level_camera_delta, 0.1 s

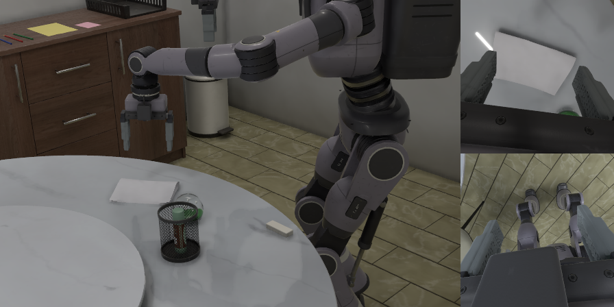R -70 454 1825, 0 100 0, 3 0 100, 94. L -223 655 1535, -4 100 -2, 100 4 -3, 94. Camera 762, -1 41 91, 100 4 0

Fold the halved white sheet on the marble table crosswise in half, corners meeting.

R500500500 L499499495502516495500
